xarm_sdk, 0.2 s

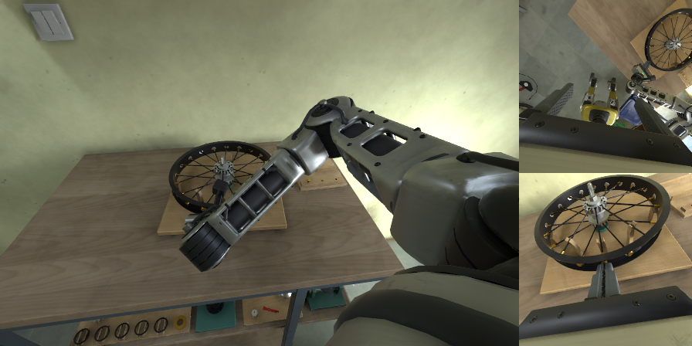R 454 -214 70, 65 -46 -60, -58 -82 0, 3. L 400 49 510, 0 0 -100, 0 -100 0, 110. Base. Head -39 39. Camera 106 -54 506, 60 -49 -63, -63 -77 0
right.set_servo_cartesian([454.0, -214.1, 70.1, -179.8, -53.0, -35.5])
right.set_gripper_position(21)
left.set_servo_cartesian([400.1, 48.7, 510.1, 179.9, -0.1, 0.1])
left.set_gripper_position(850)
base.move(0.0, 0.0, 0.0)
head.move(-39.3, 39.0)

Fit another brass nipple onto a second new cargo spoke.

right.set_servo_cartesian([449.5, -211.6, 74.0, -179.9, -53.5, -35.9])
right.set_gripper_position(90)
left.set_servo_cartesian([400.8, 48.3, 509.8, 180.0, 0.0, 0.1])
base.move(0.1, -0.1, 0.0)
head.move(-39.2, 39.0)
